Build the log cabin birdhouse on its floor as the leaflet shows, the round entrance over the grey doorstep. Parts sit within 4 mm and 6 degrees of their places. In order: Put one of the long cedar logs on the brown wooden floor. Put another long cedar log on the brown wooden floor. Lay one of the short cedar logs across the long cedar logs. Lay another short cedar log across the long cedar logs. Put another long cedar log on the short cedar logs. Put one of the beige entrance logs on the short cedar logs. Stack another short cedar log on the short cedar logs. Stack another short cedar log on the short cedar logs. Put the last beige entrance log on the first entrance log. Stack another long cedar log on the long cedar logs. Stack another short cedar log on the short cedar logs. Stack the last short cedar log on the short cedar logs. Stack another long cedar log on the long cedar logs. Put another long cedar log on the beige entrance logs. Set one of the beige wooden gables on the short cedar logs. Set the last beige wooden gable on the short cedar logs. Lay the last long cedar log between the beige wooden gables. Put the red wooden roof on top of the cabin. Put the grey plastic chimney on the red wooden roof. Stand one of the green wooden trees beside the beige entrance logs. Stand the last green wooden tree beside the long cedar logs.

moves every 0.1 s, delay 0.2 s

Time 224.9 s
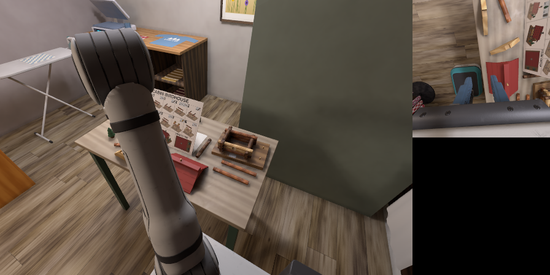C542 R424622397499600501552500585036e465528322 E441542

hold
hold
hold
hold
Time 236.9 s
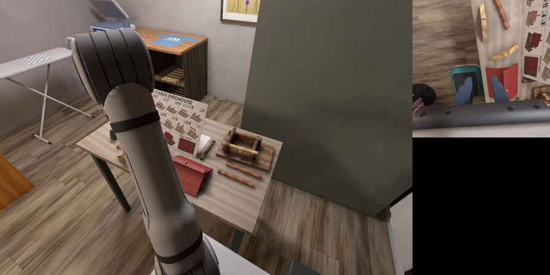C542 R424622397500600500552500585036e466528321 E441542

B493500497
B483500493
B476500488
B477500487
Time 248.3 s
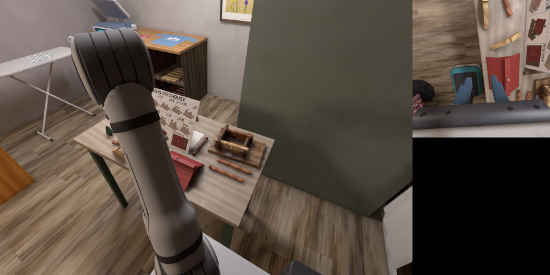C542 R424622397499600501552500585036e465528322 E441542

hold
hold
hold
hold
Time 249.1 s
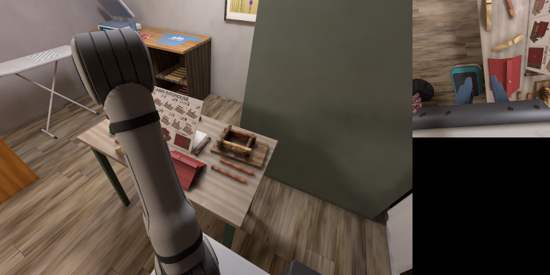C542 R424622397500600500552500585036e466528322 E441542

B523500489
B520500486
B511499487
hold
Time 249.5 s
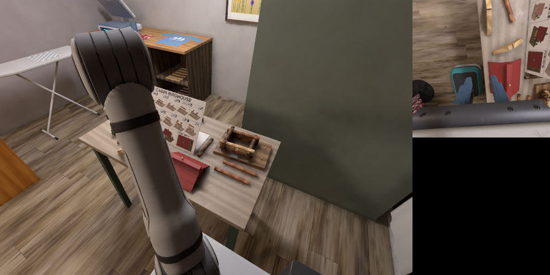C542 R424623397500600501552500585036e466528321 E441542

hold
hold
hold
hold
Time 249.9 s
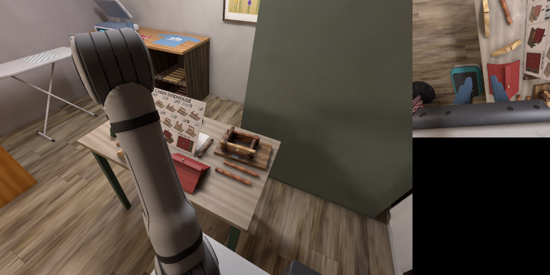C542 R424622397500600501552500585036e465528322 E441542

hold
hold
hold
B497500496
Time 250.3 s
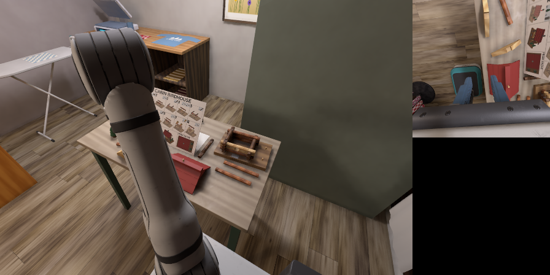C542 R424622397500600500552500585036e466528322 E441542

B489500485
B479501470
R503498499 B476501459
B482500460
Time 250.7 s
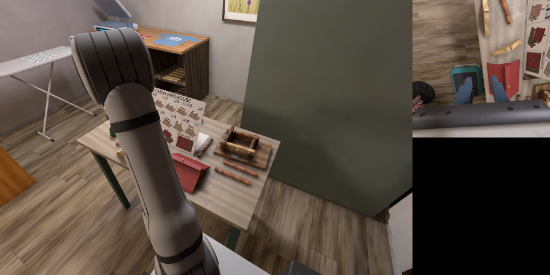C542 R424623397500600500552500585036e467528321 E441542

hold
hold
hold
R500499497
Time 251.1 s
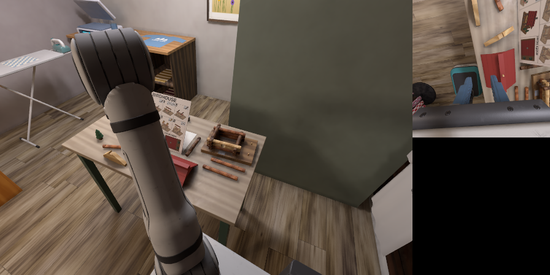C542 R424622397499600501552500585036e465528321 E441542

hold
hold
hold
hold
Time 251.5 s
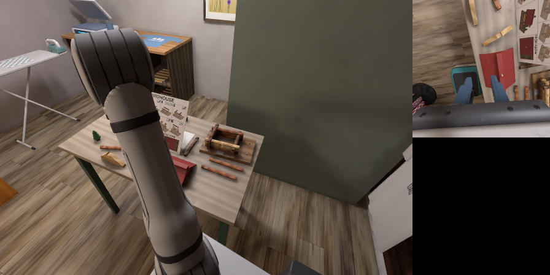C542 R424622397500600500552500585036e466528321 E441542

hold
B503500502
B510500507
B519500513
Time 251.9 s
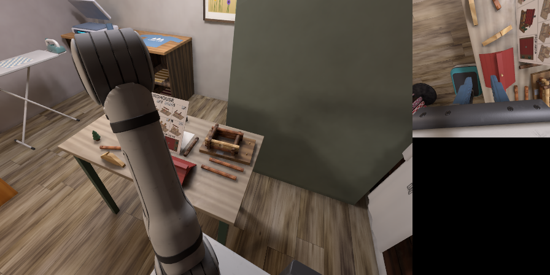C542 R424623397500600500552500585036e466528321 E441542

B523501519
B519501522
hold
hold
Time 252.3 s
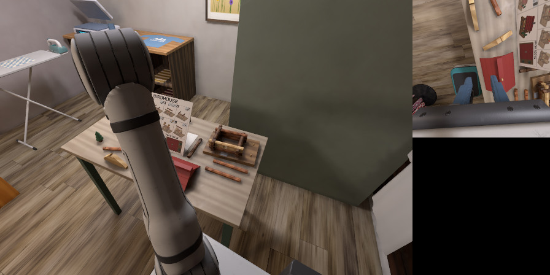C542 R424623397500600500552500585036e466528321 E441542

hold
hold
hold
hold
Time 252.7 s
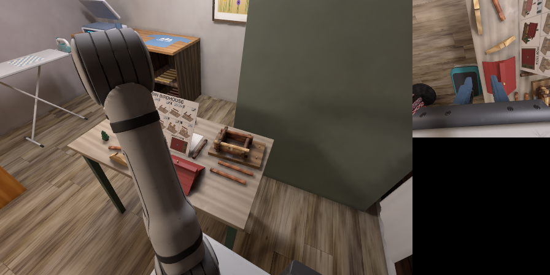C542 R424622397500600501552500585036e465528322 E441542

hold
R504492498499500501495 B500500500
R510486497497500502500
R528484494496503502500
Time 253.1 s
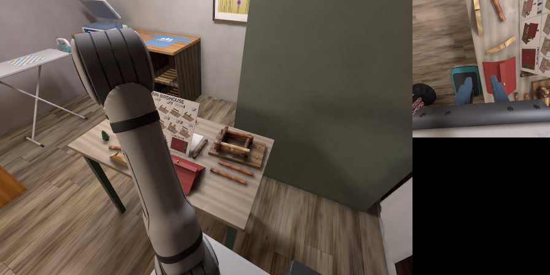C542 R424622397500600500552500585036e466528322 E441542

R546487491496506501500
R558495491495510501500
R563502495494514500500
R564507504494516500500
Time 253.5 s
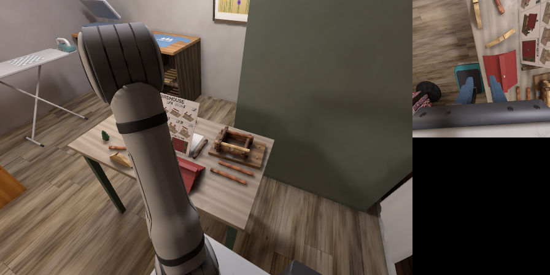C542 R435617394497600496556505583031e472525317 E441542

R564509512493518499500
R563510518492519499500
R562511522492520498500
R561512524494520497500
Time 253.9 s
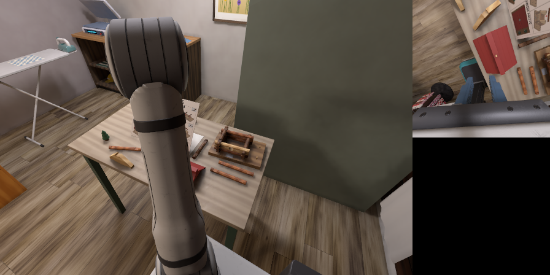C542 R461619395494599488573512568031e481524318 E441542

R561512525495521497500
R561512525495521497500
R562513525494521497500
R562513525494521498500
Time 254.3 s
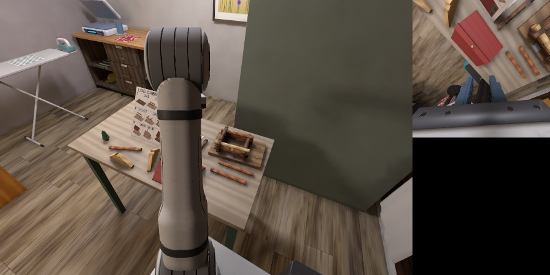C542 R487623404492598480589516542031e490530330 E441542

R561513525495522498500
R558512525495521499500
R553513525495519499500
R543516525496516499500
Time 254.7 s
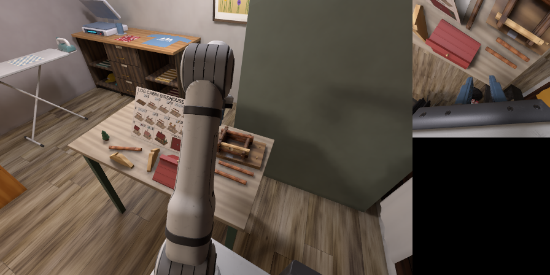C542 R513629414487596475598516511031e502540343 E441542

R531520525496514500500
R518525524497513500500
R507531524497512500500
R492535522498511500500
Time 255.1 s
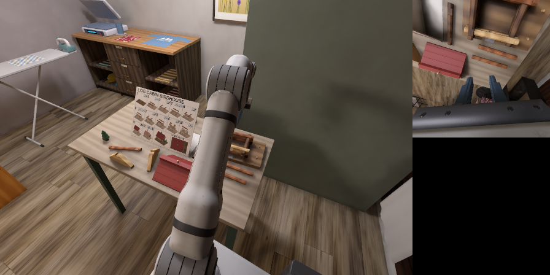C542 R531635425481594473598516486031e514556356 E441542

R479538520498511501500
R467540519497512501500
R460543518497513501500
R455545519498509501500
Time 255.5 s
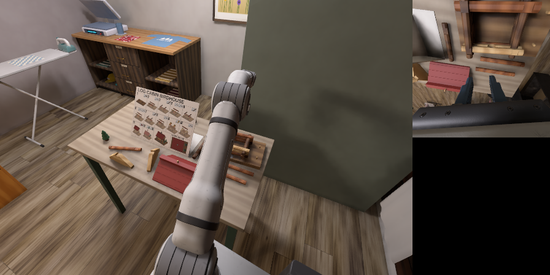C542 R529649434475593472594516469031e516570365 E441542

R454546519
R455547519500501500500
R458546517501501500500
R465541514
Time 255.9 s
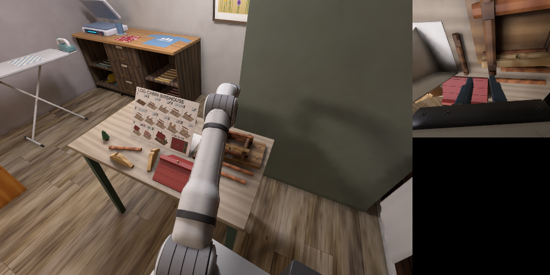C542 R512668442471592472589515457031e510584373 E441542

R474534511
R485525507
R493516503
R498507500
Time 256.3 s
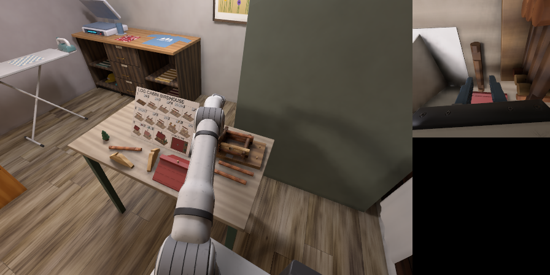C542 R497685448471592473589515456031e502599378 E441542

hold
R500500500
hold
R500501500500500500497
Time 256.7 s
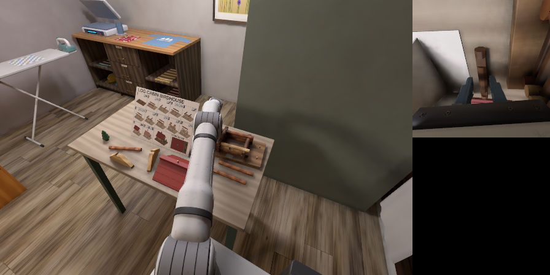C542 R495690449471592473589515456031e501602379 E441542

R500505500
R500509501500500500507
R500511501
R500511501
R500509500
